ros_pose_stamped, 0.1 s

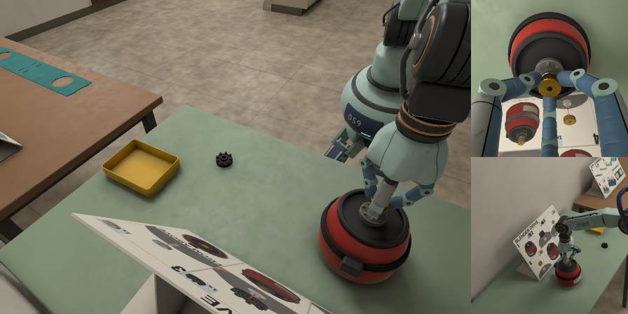R 472 302 159, 0 0 -100, 24 97 0, 22, tips 0 -19 147, 17 9 146, -16 10 146. Camera 804 402 537, -37 -60 -71, -83 56 -4
pose: {position: {x: 0.4719, y: 0.3023, z: 0.1587}, orientation: {x: -0.118, y: -0.993, z: -0.001, w: 0.001}}
gripper: {position: 0.0221}
thumb: {thumb_x: 0.0000, thumb_y: -0.0190, thumb_z: 0.1465}
index: {index_x: 0.0171, index_y: 0.0092, index_z: 0.1458}
middle: {middle_x: -0.0162, middle_y: 0.0096, middle_z: 0.1462}

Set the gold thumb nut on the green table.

pose: {position: {x: 0.4718, y: 0.3023, z: 0.1588}, orientation: {x: 0.108, y: -0.994, z: -0.001, w: 0.001}}
gripper: {position: 0.0075}
thumb: {thumb_x: 0.0000, thumb_y: -0.0080, thumb_z: 0.1416}
index: {index_x: 0.0039, index_y: 0.0023, index_z: 0.1393}
middle: {middle_x: -0.0028, middle_y: 0.0009, middle_z: 0.1388}
